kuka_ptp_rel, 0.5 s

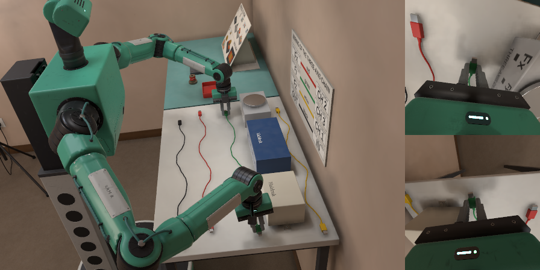R joints 51 56 -65 103 -117 81 -51, 574 -335 36, 12 1 -99, -99 -8 -12, 16. L joints 58 62 -76 103 73 -79 132, 538 373 32, 0 0 -100, 100 2 0, 16. Torso joints 680. Base. Camera 471 -1113 983, -3 81 -58, 99 -4 -12

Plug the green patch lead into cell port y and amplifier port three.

R: PTP_REL {A1 3.36, A2 -0.48, A3 0.28, A4 1.82, A5 3.03, A6 3.90, A7 -7.42}
R: GRIP(0.0)
L: PTP_REL {A1 3.12, A2 -0.17, A3 1.53, A4 0.60, A5 2.26, A6 -3.90, A7 -8.56}
L: GRIP(0.0)
